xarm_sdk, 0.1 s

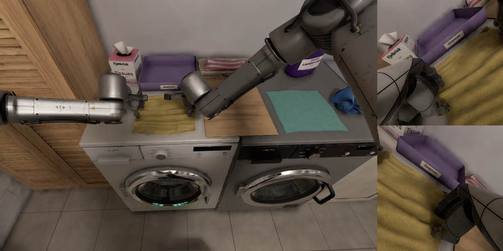R 684 -1 16, 3 0 -100, 100 0 3, 32, tips 15 27 134, 25 75 135, 6 76 135, -11 72 131. L 678 207 17, 3 0 -100, -100 0 -3, 37, tips 14 -24 135, 25 -78 135, 6 -78 135, -11 -77 131. Base. Head 0 49. Camera 131 1 549, 66 0 -75, 0 -100 0
right.set_servo_cartesian([684.4, -1.3, 16.2, 178.5, -0.1, 90.2])
right.set_gripper_position(262)
right.move_thumb(14.7, 27.0, 133.7)
right.move_index(24.6, 74.5, 135.1)
right.move_middle(6.2, 75.6, 134.9)
right.move_ring(-11.2, 72.2, 131.5)
left.set_servo_cartesian([677.8, 206.8, 17.0, -178.5, 0.0, -89.8])
left.set_gripper_position(305)
left.move_thumb(14.2, -24.2, 134.6)
left.move_index(24.5, -77.5, 135.1)
left.move_middle(6.1, -77.6, 135.2)
left.move_ring(-11.1, -76.6, 131.4)
base.move(0.0, 0.0, 0.0)
head.move(0.0, 48.8)

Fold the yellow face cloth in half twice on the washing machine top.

right.set_servo_cartesian([685.7, -1.4, 12.2, 177.6, 0.0, 90.2])
right.set_gripper_position(269)
right.move_thumb(14.7, 26.0, 133.8)
right.move_index(24.7, 74.5, 135.1)
right.move_middle(6.3, 76.1, 134.9)
right.move_ring(-11.2, 75.5, 131.5)
left.set_servo_cartesian([679.4, 206.6, 12.8, -177.5, -0.1, -89.8])
left.set_gripper_position(145)
left.move_thumb(15.2, -40.4, 131.1)
left.move_index(24.0, -69.4, 134.1)
left.move_middle(6.1, -73.1, 134.2)
left.move_ring(-11.1, -72.8, 131.3)
base.move(0.1, 0.0, 0.0)
